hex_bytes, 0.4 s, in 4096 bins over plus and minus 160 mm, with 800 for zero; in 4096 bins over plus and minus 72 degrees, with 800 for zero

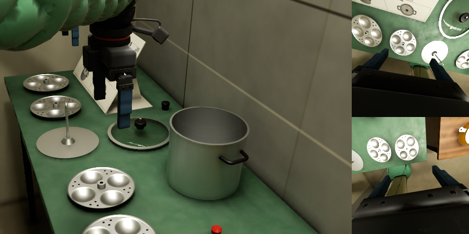R -93 333 666, 0 100 0, 48 0 -88, 110. L -325 422 1345, 0 100 0, 48 0 -88, 110. Base. Camera 1485, 3 46 89, 100 -7 0

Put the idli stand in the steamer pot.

8048028028008008000007C78A182F7FF7FC8005D1800800800
